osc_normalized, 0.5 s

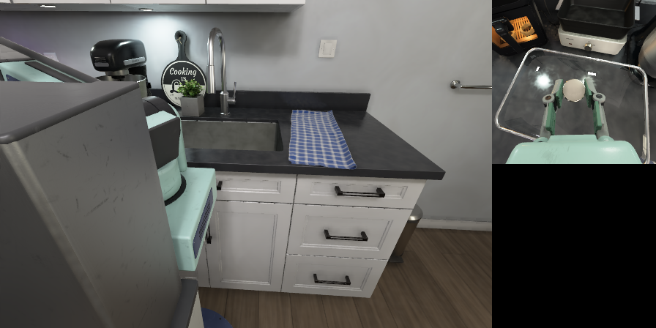R 488 720 1163, 74 21 -64, 27 -96 0, 36. Base. Camera -344 -238 1314, 87 5 -50, 7 -100 1

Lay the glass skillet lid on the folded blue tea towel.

[0.000, 0.000, 0.000, 0.000, 0.000, 0.000, 0.45, 0.000, -0.107, 0.000]
